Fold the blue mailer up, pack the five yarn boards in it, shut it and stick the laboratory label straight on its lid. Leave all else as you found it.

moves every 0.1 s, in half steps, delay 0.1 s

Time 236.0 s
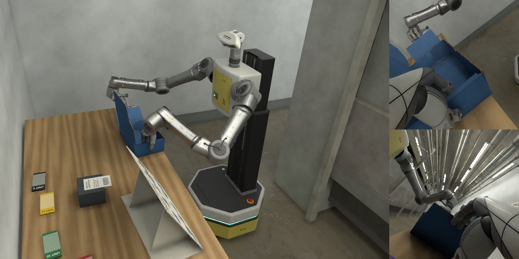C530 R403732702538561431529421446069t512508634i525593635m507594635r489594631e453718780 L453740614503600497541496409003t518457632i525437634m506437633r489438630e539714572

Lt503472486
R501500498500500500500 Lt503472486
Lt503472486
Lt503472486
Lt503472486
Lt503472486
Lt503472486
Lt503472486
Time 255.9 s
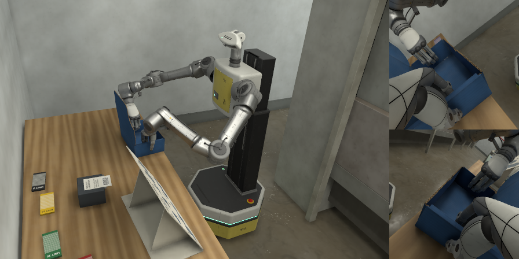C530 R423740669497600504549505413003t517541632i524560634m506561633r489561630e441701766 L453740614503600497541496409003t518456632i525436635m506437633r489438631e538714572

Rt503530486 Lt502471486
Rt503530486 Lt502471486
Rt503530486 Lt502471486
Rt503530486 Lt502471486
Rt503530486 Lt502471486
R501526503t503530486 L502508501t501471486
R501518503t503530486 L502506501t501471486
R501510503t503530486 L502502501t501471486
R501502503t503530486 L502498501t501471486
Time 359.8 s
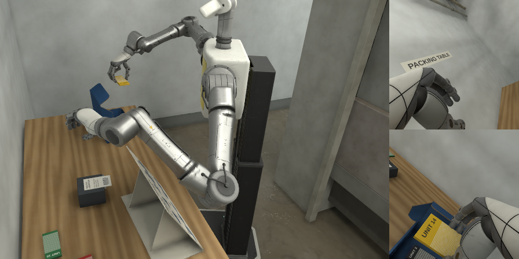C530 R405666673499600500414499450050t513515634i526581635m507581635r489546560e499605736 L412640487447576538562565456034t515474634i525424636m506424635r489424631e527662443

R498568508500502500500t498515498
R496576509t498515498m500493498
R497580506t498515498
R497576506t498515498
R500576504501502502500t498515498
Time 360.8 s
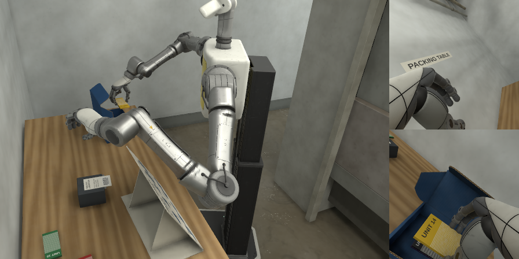C530 R402704676499600500413499451050t513515634i526581635m507581635r489546560e495628734 L413640487447576538562565456034t515474634i525424636m506424635r489424631e527662443

R472576490t498515498
R474576489t498515498
R477574492t498515498
R483570493t498515498e479548470
R488566495t498515498e483542473
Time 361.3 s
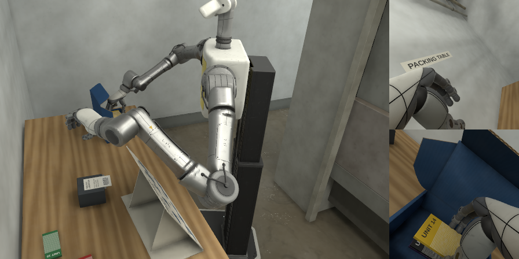C530 R395724674500600500413500451050t513515634i526581635m507581635r489546560e489644727 L412640487447576538562565456034t515474634i525424636m506424635r489424631e527662443

R492554498t498515498
R496544497t498515498
R497528499t498515498
R503522501t498515498
R503518501t498515498
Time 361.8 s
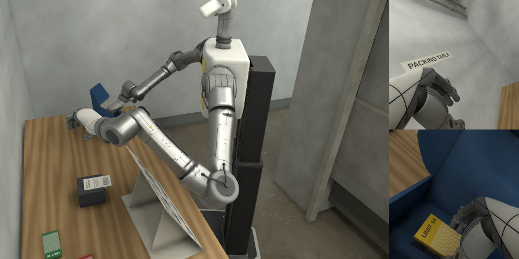C530 R393738673499600500413499451050t513515634i526581635m507581635r489546560e486652722 L412640487447576538562565456034t515474634i525424636m506424635r489424631e528662443

R504514500t498515498
R503508501t498515498
R503506501t498515498
Rt498514498
Rt498515498
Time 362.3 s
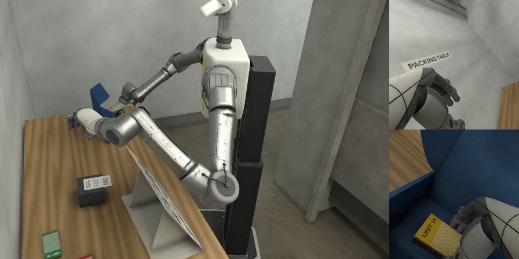C530 R393741673499600500413499451050t513515634i526581635m507581635r489546560e486654721 L413640487447576538562565456034t515474634i525424636m506424635r489424631e527662443

Rt498515498
R503504501t499507500i499497500m500497500
R503502501t500501500i500501500m500500501
R503500501t500499500m500501500
R504498500
R504484503t500499500i500501500m500501499
R504464503m500501500
R504440503t499496500i500505500m500505500r500500501
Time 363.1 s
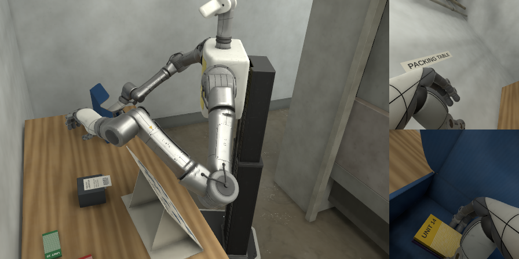C530 R393739673499600500413499451054t512512634i526583635m507583635r489546560e486654721 L412640487447576538562565456034t515474634i525424636m506424635r489424631e527662443

R510422502t499495500i500509500m500508500r500498505
R514412506t500498500m500507500r500499506
R518408508r500499506
R523408508499500498500r500499506
R532410505t500501500
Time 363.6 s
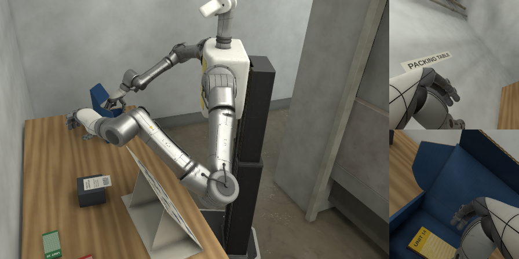C530 R396718674498600500413499451066t512509634i526591635m507591635r489545567e489642728 L412640487447576538562565456034t515474634i525424636m506424635r489424631e528662443

R535410506m500501500r500499503
R534410504
R529410503499502498500
R521410500
R517408502
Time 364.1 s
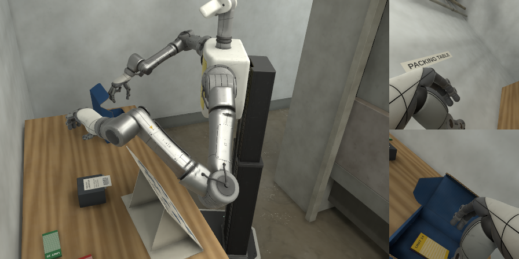C530 R403695675499600500412499452066t512510634i526591635m507592635r489543571e496624735 L413640487447576538562565456034t515474634i525424636m506424635r489424631e527662443

R515404503
R513404502e512430505
R512412501
R507426501
R503444501
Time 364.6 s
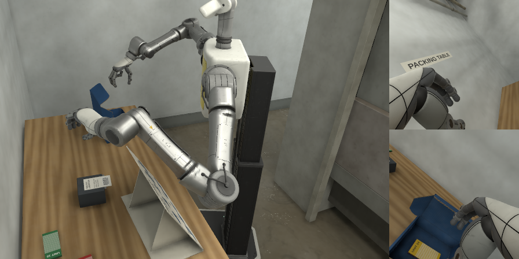C530 R407672676499600500412499452066t512510634i526591635m507592635r489543571e500607737 L412640487447576538562565456034t515474634i525424636m506424635r489424631e527662443

R501464502
hold
R502496499
R502498499
hold
B500500502
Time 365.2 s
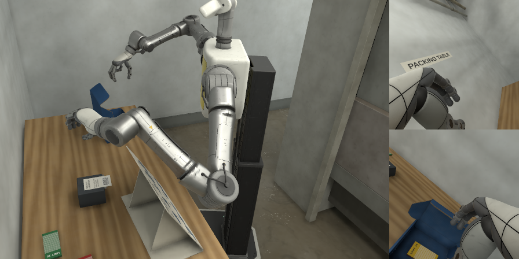C530 R406666676500600500412499452066t512510634i526591635m507592635r489543571e501603737 L412640487447576538562565456034t515474634i525424636m506424635r489424631e527662443

B500500507
B500500516
B500500524
B500500533
B500500540
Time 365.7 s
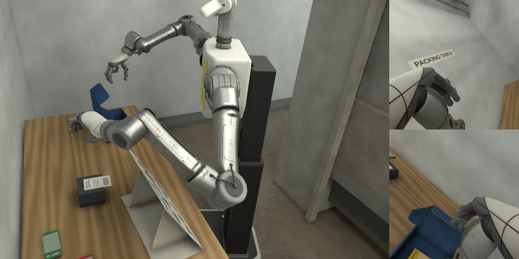C530 R402666668500600500415499448066t512510634i526591635m507592635r489543571e495603735 L418640480445576535564565459034t515474634i525424636m506424635r489424631e533662442

B500500548
B500500555
B500500562
B500500568
B500500573
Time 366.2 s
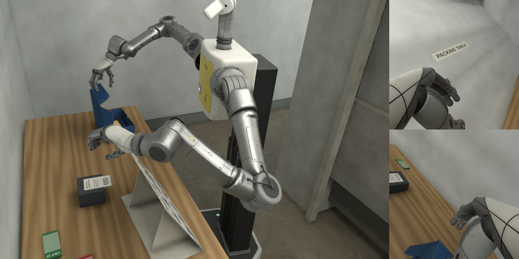C530 R388666638500600499427499432066t512510634i526591635m507592635r489543571e468603723 L441640457439576524571565473034t515474634i525424636m506424635r489424631e560662442

B500500577
B500500580
B500500583
B500500585
B500500586
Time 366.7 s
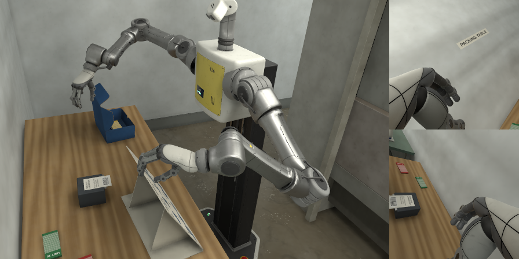C530 R380666590500600500449500414066t512510634i526591635m507592635r489543571e433603695 L482640432435576506576565494034t515474634i525424636m506424635r489424631e599662451

B500500586
B500500585
B500500583
B500500580
B500500577
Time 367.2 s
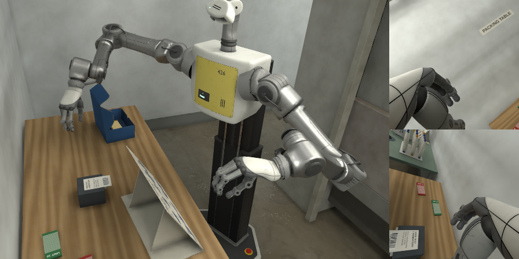C530 R387666539500600500478500402066t512510634i526591635m507592635r489543571e405603655 L532640419436576486574565518034t515474634i525424636m506424635r489424631e638662474

B500500573
B500500568
B500500561
B500500556
B500500549
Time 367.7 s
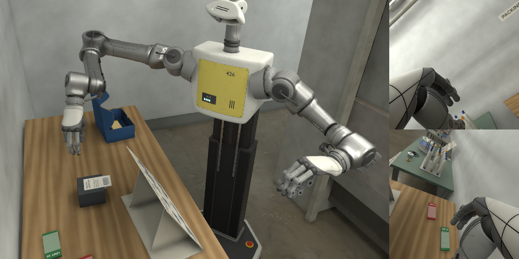C530 R401666503500600500501500400066t512510634i526591635m507592635r489543571e392603616 L570640420441576472568565534034t515474634i525424636m506424635r489424631e664662500

B500500541
B500500533
B500500525
B500500516
B500500508
